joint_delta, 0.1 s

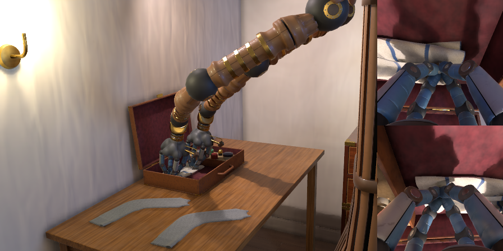R joints -54 70 122 84 126 48 91, 711 -125 821, 26 2 -96, 77 60 22, 4, tips 0 -10 180, 10 -2 178, 1 13 179, -9 4 177. L joints 22 63 -109 70 57 -53 10, 762 33 821, 25 -9 -96, -56 80 -22, 4, tips 0 10 179, 9 -6 178, -3 -13 179, -12 3 179. Torso joints 524. Base. Camera -35 1590 1484, 40 -88 -25, -92 -40 -5

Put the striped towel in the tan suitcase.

R489499502511496490507536t500478500i523502502m499523501r478496502 L507501493516486489514534t500523500i523504502m503480499r477497501 B500500500
